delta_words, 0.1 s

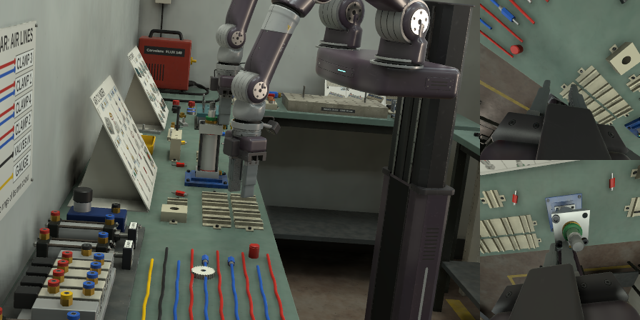R -12 358 2023, 0 100 0, -13 0 99, 11. L 41 432 1596, 0 100 0, -57 0 82, 39. Base. Camera 543, 2 22 97, 100 -9 0

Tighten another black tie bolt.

R down 1 near 4 cw 23 close 11 L right 0 B500500500
